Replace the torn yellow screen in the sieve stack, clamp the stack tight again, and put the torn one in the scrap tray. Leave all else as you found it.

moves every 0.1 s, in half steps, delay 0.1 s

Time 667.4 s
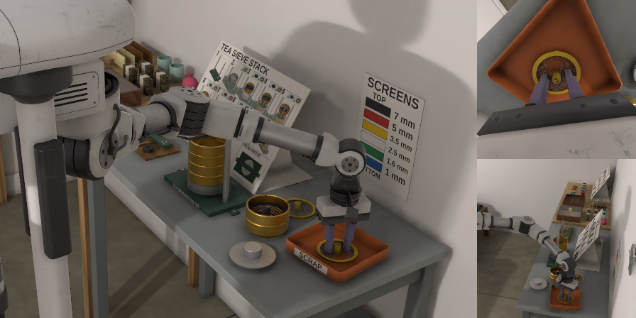C528 R565747600500600500404500473033e478667600

R500462500
R498450503
R496448510
R490446531
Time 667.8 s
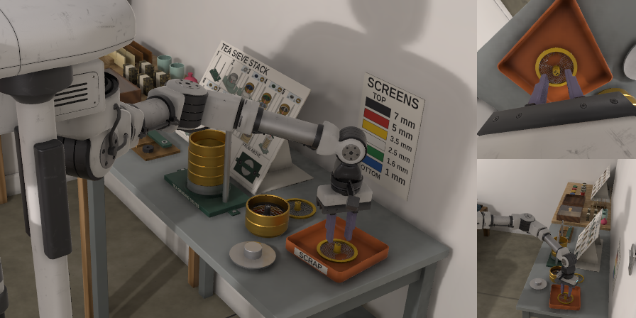C528 R565738601500600500404500474033e477664601

R483444553
R476442570
R472438582
R470438588
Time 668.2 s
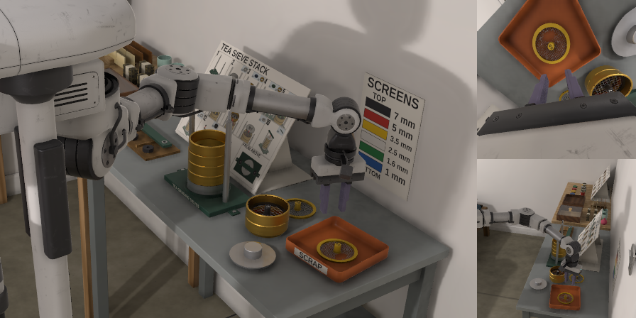C528 R560726613500600500404500474033e473657604

R470438588
R470440588
R470442588
R470448585
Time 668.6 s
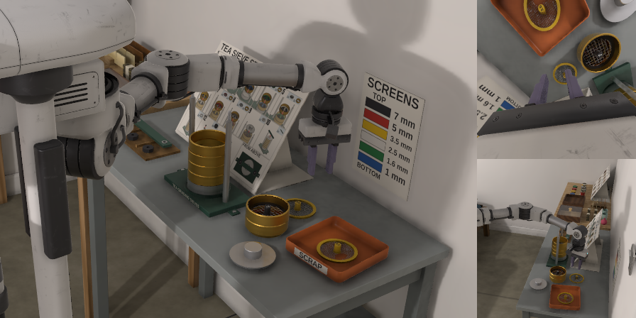C528 R553712632500600500404500474033e468650606

R472456577
R480476558
R489498536
R495532516
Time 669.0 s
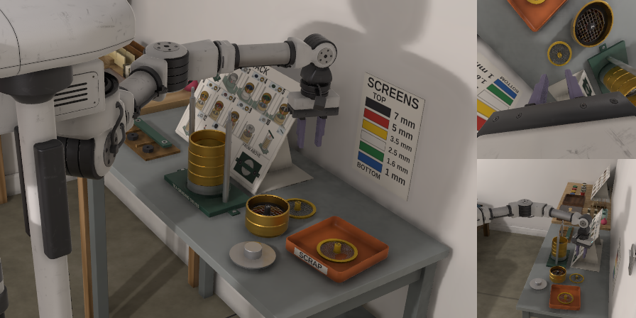C528 R548705647500600500404500474033e468646606

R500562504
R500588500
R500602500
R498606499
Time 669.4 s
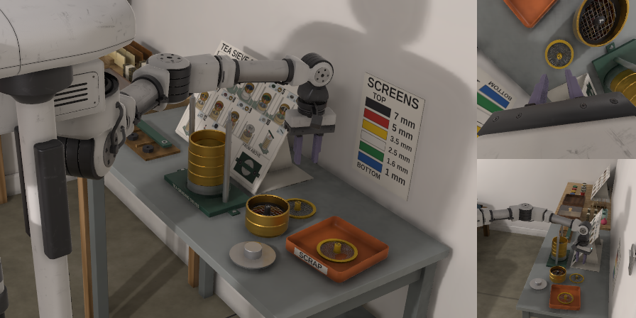C528 R547720648500600500404500474033e469652606

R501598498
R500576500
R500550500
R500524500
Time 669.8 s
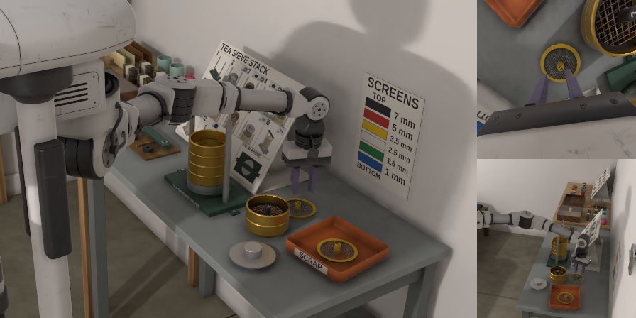C528 R548739648500600500404500474033e472662604

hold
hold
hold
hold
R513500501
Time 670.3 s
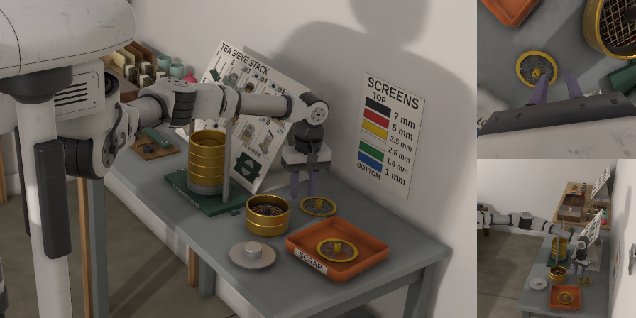C528 R548740648500600500404500474033e472664603

R527500503
R529502502
R527500503
hold
